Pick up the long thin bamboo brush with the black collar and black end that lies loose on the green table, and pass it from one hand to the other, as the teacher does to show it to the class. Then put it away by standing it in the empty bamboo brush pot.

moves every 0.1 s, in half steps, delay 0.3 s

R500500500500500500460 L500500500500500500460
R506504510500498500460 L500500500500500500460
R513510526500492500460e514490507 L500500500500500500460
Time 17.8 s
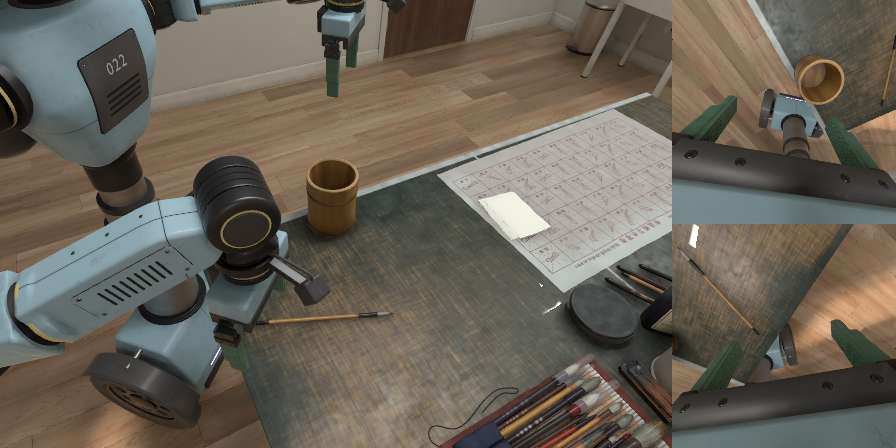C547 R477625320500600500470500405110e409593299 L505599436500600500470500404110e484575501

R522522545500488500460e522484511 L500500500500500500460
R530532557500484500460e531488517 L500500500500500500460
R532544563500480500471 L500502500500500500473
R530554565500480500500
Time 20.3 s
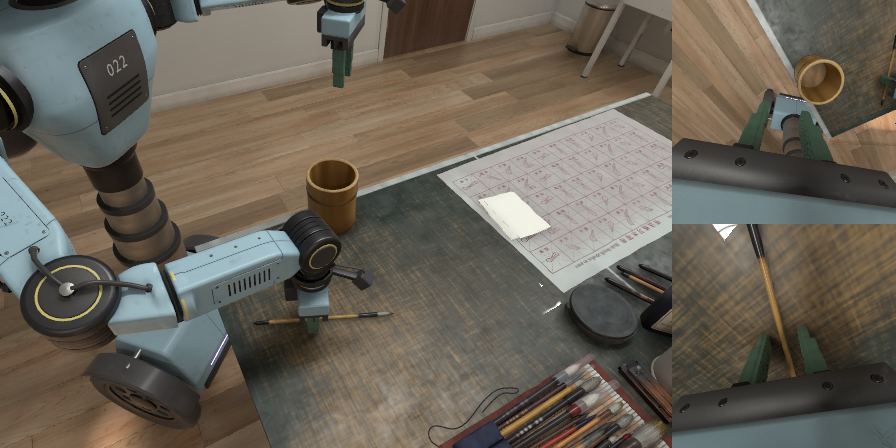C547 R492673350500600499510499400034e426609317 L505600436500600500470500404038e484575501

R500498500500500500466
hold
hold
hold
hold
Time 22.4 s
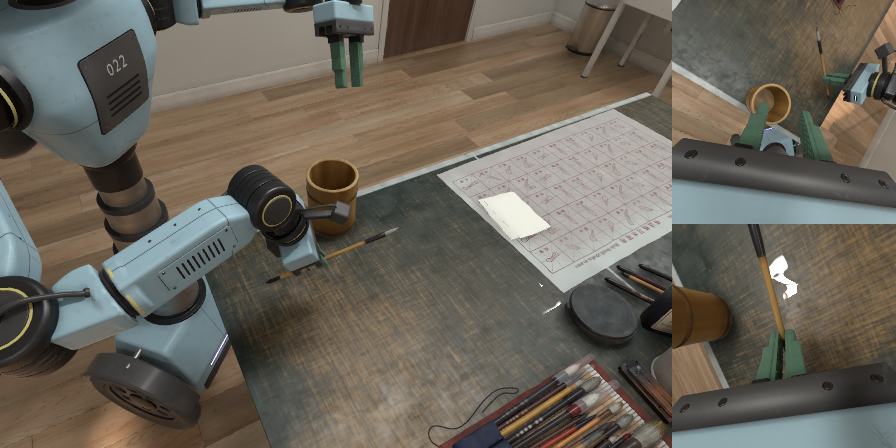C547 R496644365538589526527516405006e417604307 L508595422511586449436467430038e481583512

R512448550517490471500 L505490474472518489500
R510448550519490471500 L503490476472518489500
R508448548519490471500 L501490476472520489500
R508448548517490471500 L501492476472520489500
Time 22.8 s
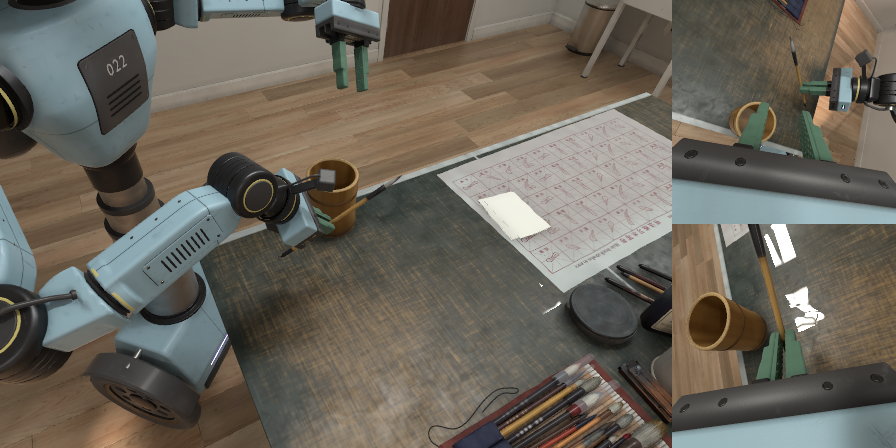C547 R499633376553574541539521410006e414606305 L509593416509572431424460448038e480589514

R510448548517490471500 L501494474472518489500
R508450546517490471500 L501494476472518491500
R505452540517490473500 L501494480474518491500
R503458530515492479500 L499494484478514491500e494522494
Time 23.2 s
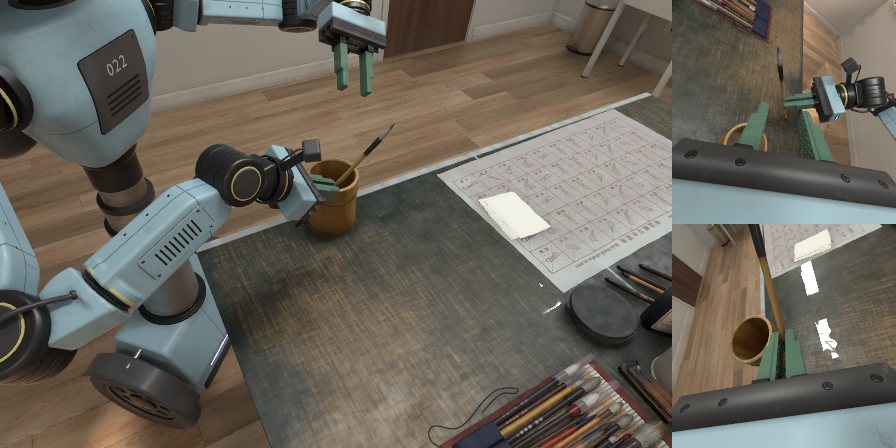C547 R501620388565552556552523418006e414610307 L509591410502553415414458472038e478598514

R503468522511494482500e500516510 L499496486484510493500
R501480514506496488500 L500498492490506496500
R500492506
L500500498498500500500
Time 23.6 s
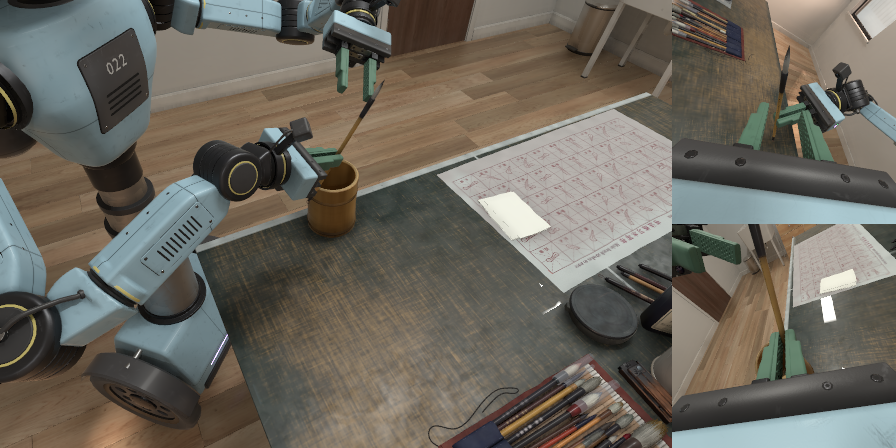C547 R502610395569534565561522424006e414613309 L509589406495539408409461488038e477604513

R500500500
L500500500
hold
L500500498
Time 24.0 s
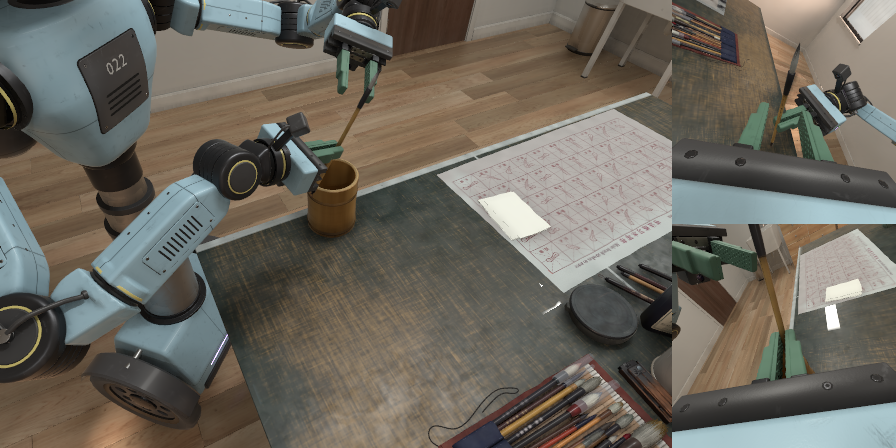C547 R502609396569532565562522425006e414614309 L509590405495537407408461490038e477605512

L497508478
L496518458
L496520450502502502500
L498518456
L499514466
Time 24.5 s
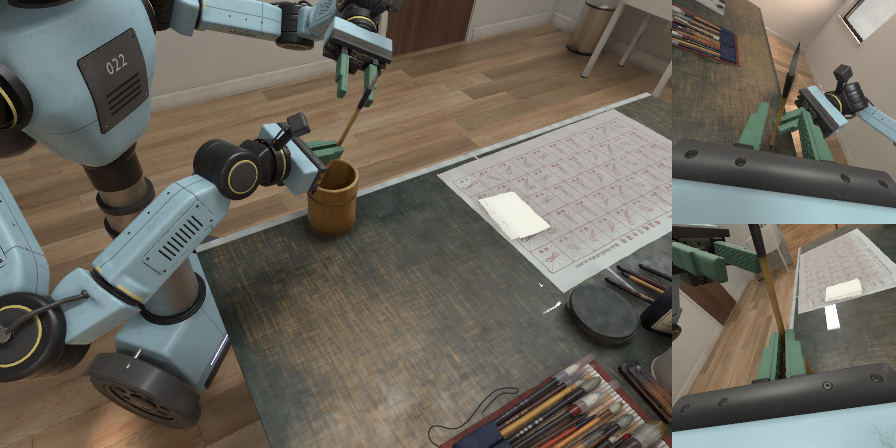C547 R502609396569532565562522424006e414614309 L509591401494537407408461490038e478606509

L499510478
L498504488
hold
hold
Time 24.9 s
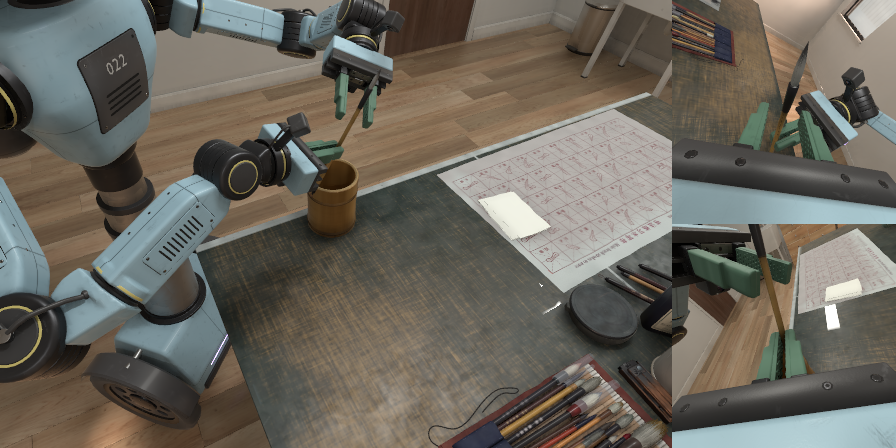C547 R502609396569532565562522425006e414614309 L508594393493537407409460491038e480607503

hold
L500500502500500500462
hold
hold
hold
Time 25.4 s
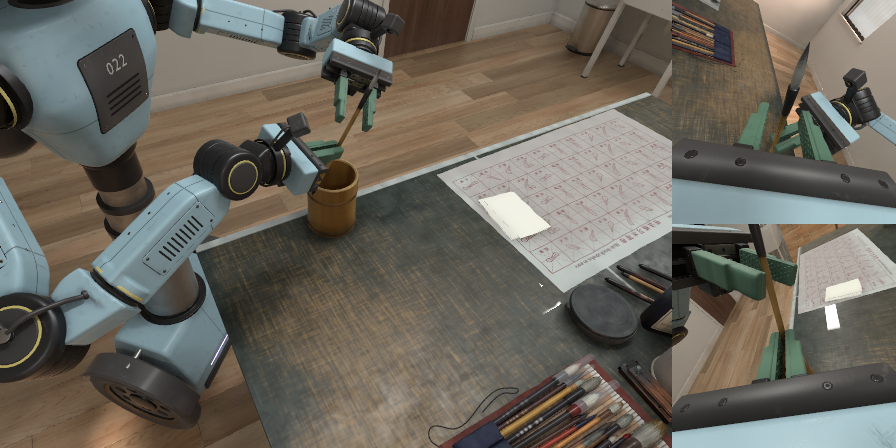C547 R502609396569532565562522425006e414614309 L508595392494537408409460490036e480607503

hold
hold
hold
hold
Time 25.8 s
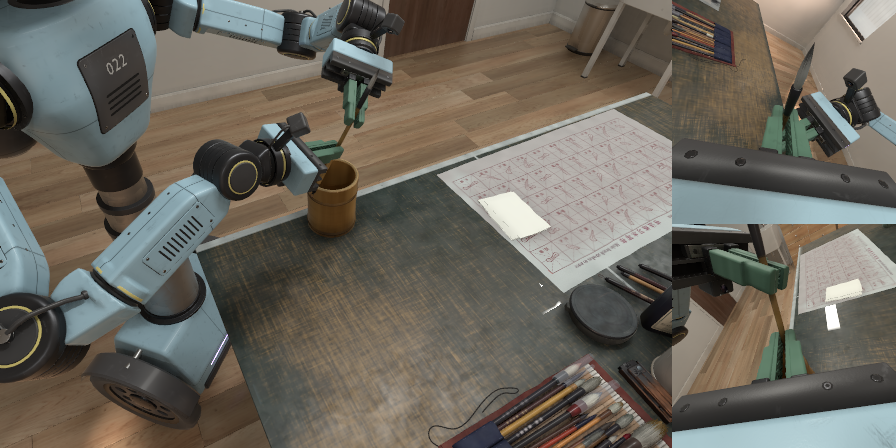C547 R502609396569532566562522425006e414614309 L508595392494537407409460490006e480607503

R500500500500500500532
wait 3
R500500500
hold
R494496494
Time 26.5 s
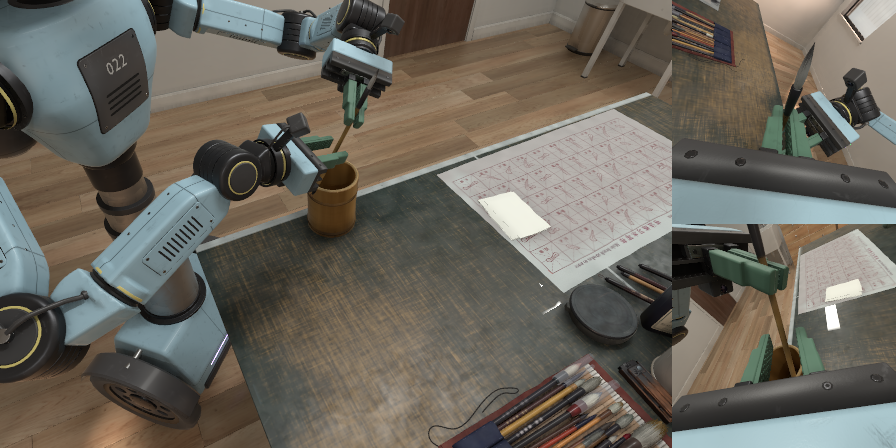C547 R502609396569531566562522425037e414614309 L508595392493537408409460490006e480607503

R483492483
R469486471 L500500502500500498500
R458480458 L502498508500500496500
R450478452 L507492528500500490500
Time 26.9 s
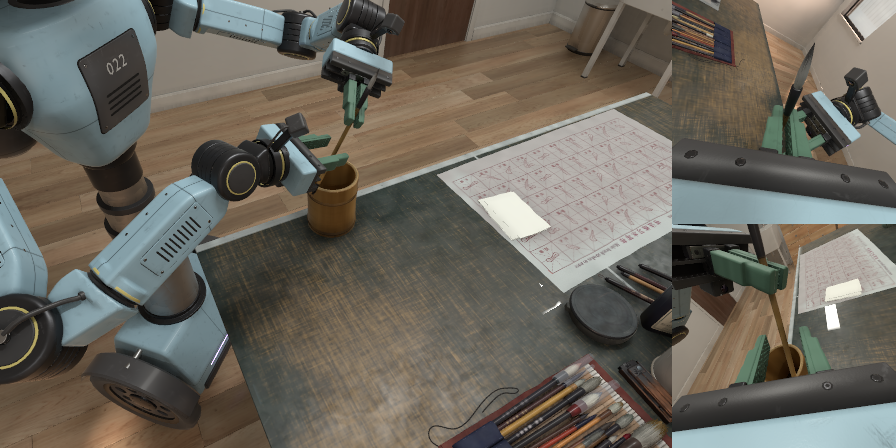C547 R501609395569532566562522425038e414614309 L508595392493537407409460490006e480607503

R448478452 L510482552503502480500
R454478458 L512478564503504474500
R461480465 L512482562503504474500e488482548
R475486475 L510490552503504478500
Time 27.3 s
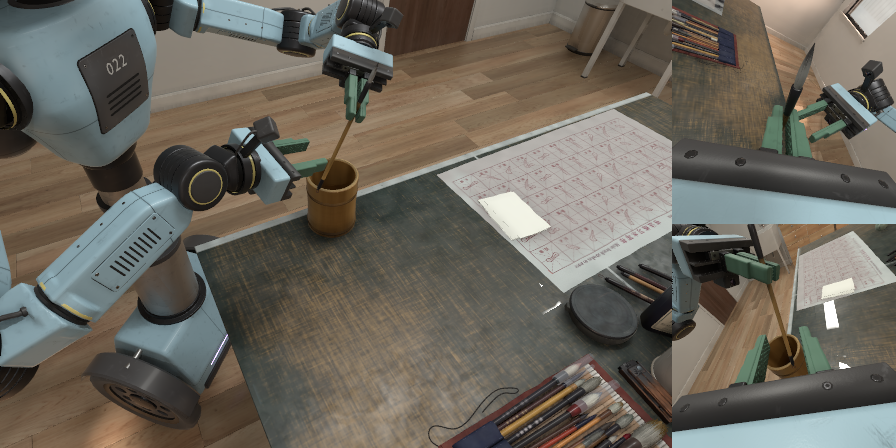C547 R491605386569532565562522424038e404610301 L509593397496538408406466490006e479607505

R488492488 L509498538503504482500
L505502522500502490500
L502500508500500496500
hold
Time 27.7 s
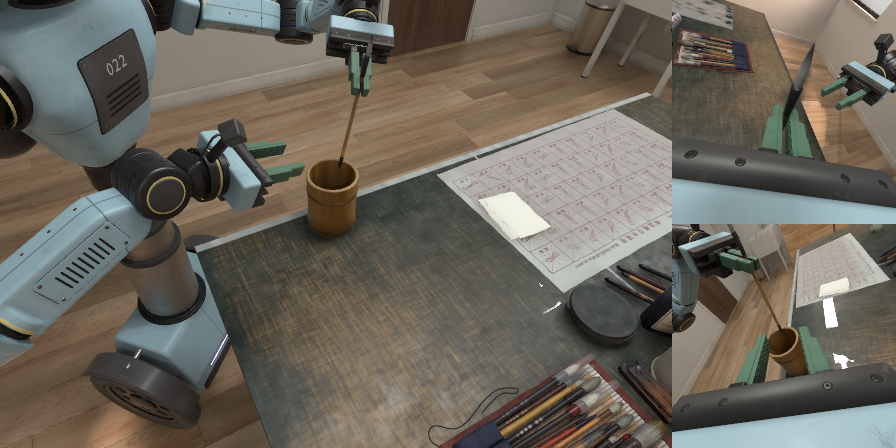C547 R484601379569532565562522425038e393604294 L512590410501541409401486493006e476604516

hold
hold
L502528500
L502556502
L502576502
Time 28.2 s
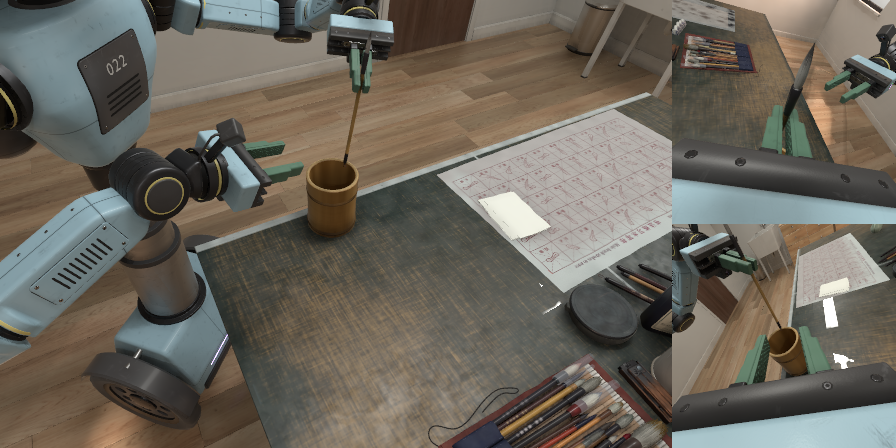C547 R484601379569532566562522425038e393604294 L512590411501541409401488493006e475604517

L500584502
L500590502502500500500
L500590502
L498578502
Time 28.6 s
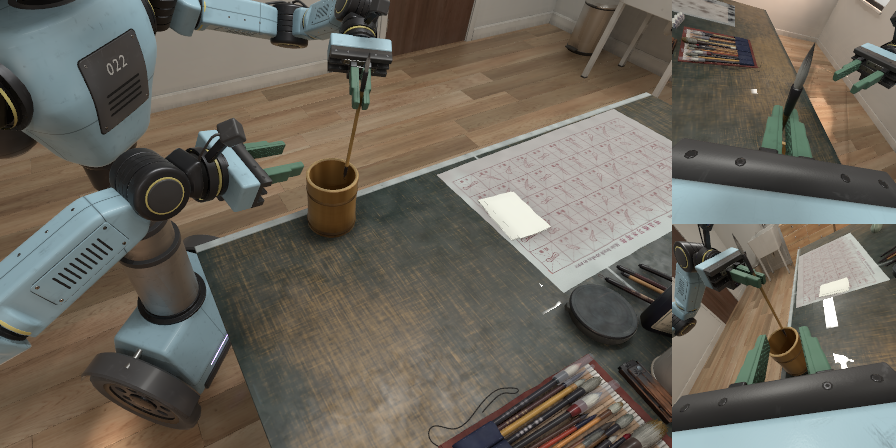C547 R484601379569532566562522425038e393604294 L512603412501541409401487493006e471611519

L498560500e486518503
L498540498
L500524500502500502500
hold
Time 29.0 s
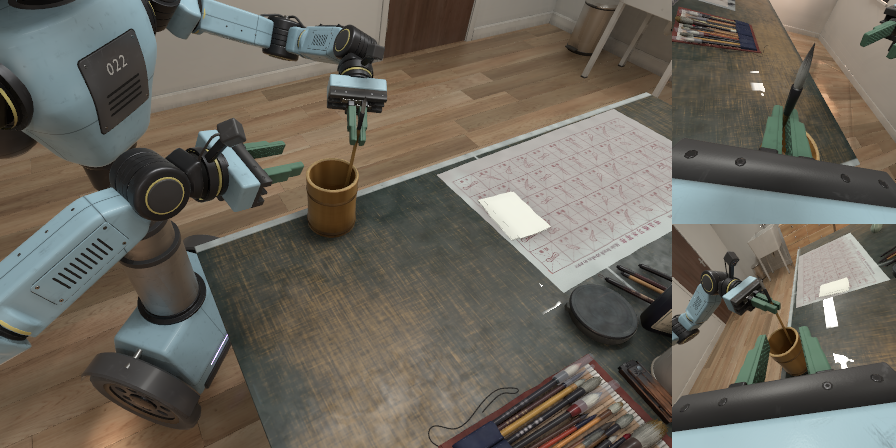C547 R484601379569532566562522425038e393604294 L512621412501542409401488493006e467618520

L500502500500500500500
hold
hold
L500500500500500500539
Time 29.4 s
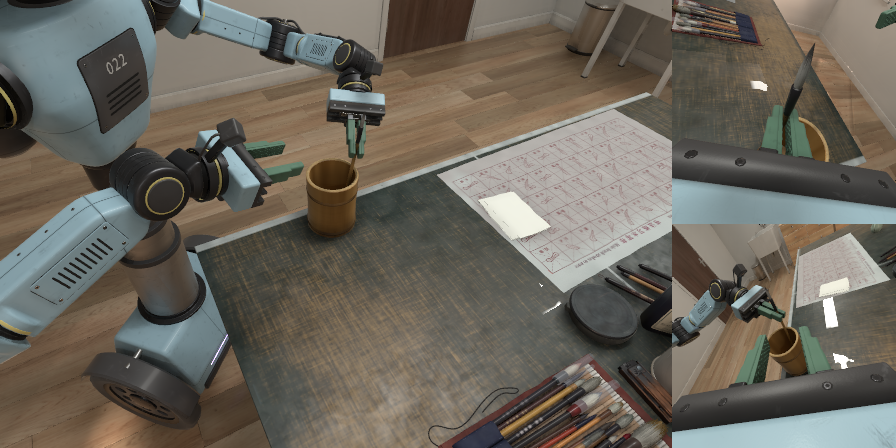C547 R484601379569532566562522425038e393604294 L512626412501542409401487493006e467618520

hold
hold
hold
hold
hold
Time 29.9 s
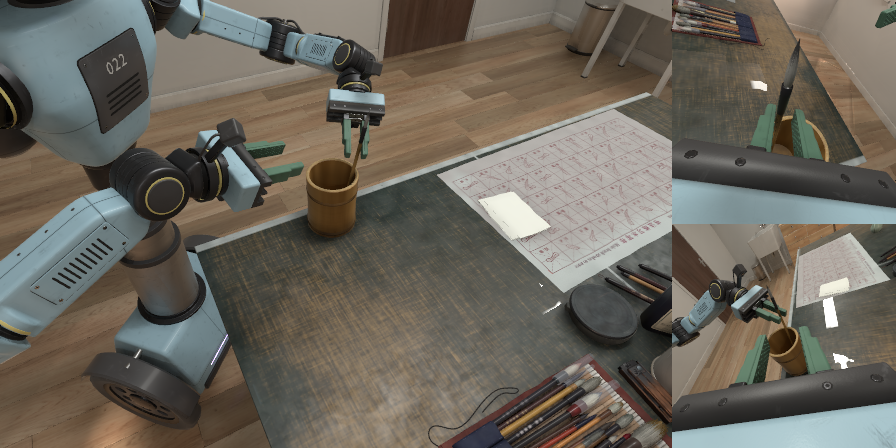C547 R484601379569532566562522425038e393604294 L512626412501542409401487493036e467618520

L502500502
L501492516
L501484532
L500472548
L500464560
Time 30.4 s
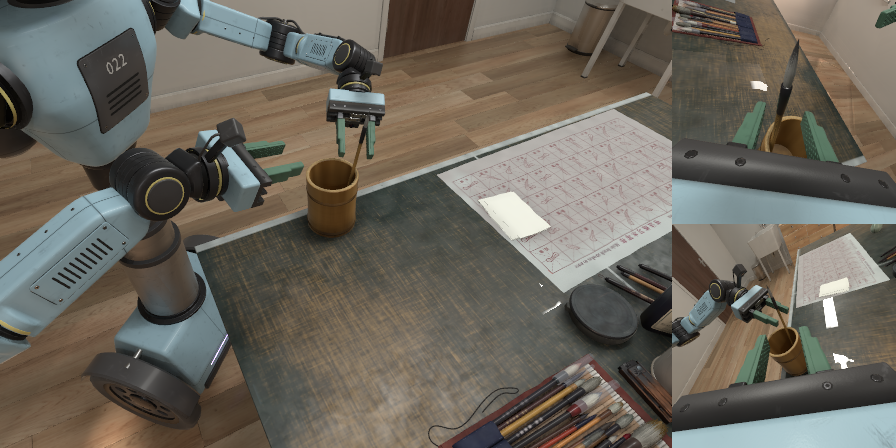C547 R484601379569532566562522425038e393604294 L512625412501542409401487493045e466618521

L502458564
L502458562
L500458560
L500462556
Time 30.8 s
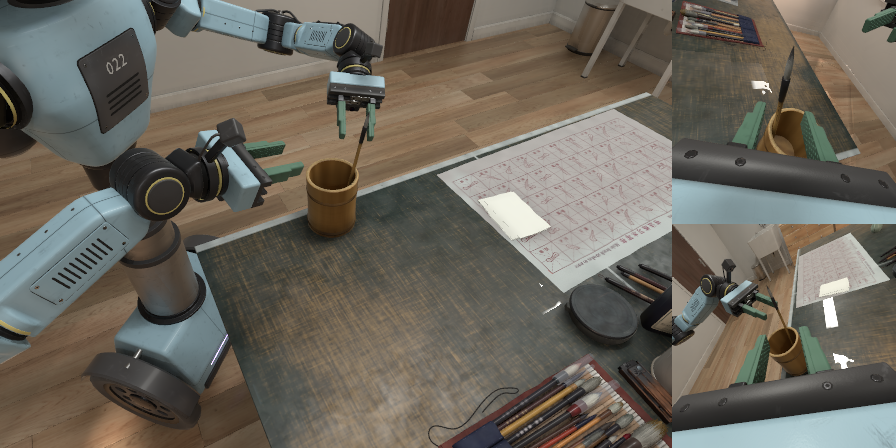C547 R484601379569532566562522425038e393604294 L512620422501542409401487493045e464615527

L500470546
L501478534
L499488518
hold
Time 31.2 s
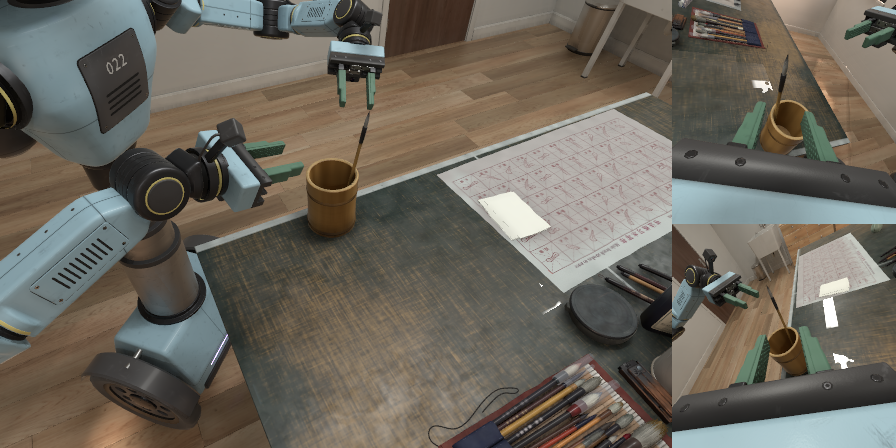C547 R484601379569532566562522425038e393604294 L512610437501542409401487493045e459608537

hold
hold
hold
hold
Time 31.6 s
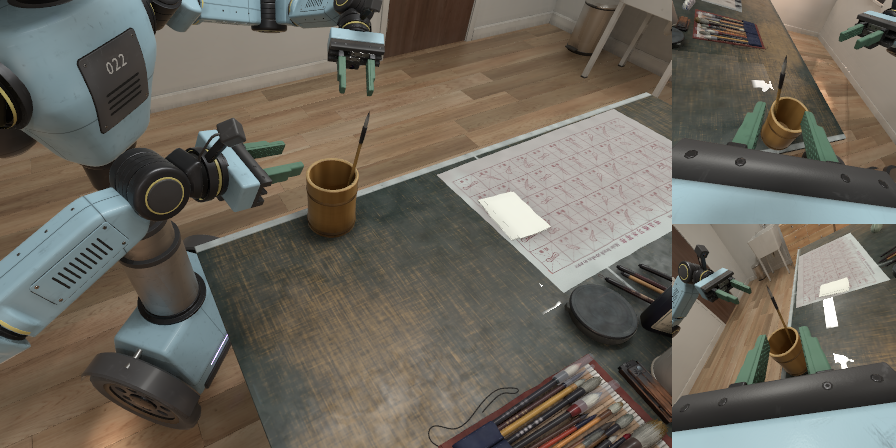C547 R484601379569532566562522425038e393604294 L512608440501542409401487493045e458607538

hold
hold
hold
hold
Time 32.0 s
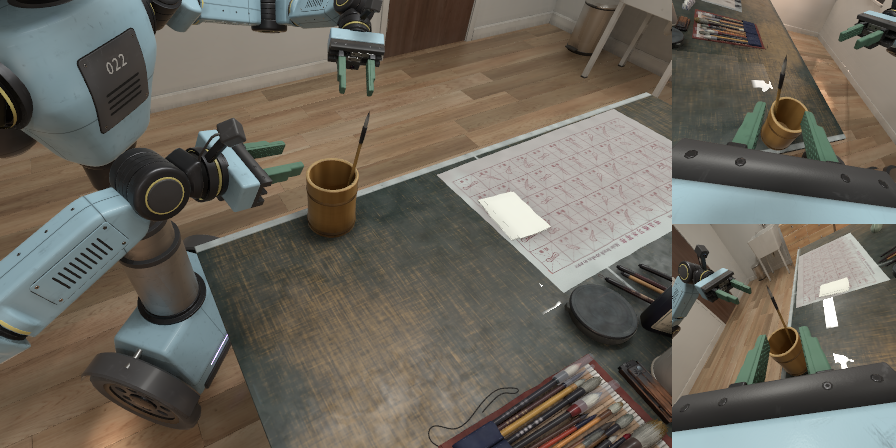C547 R484601379569532566562522425038e393604294 L512608440501542409401487493045e458607538

hold
hold
hold
hold
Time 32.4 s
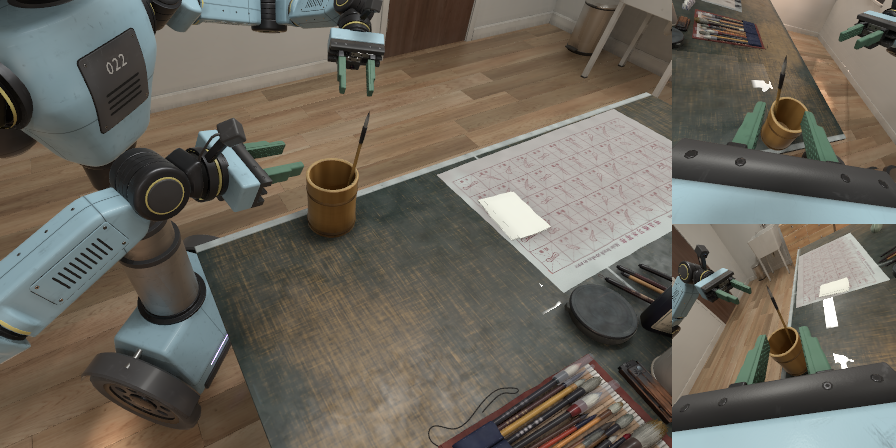C547 R484601379569532566562522425038e393604294 L512608440501542409401487493045e458607538

done
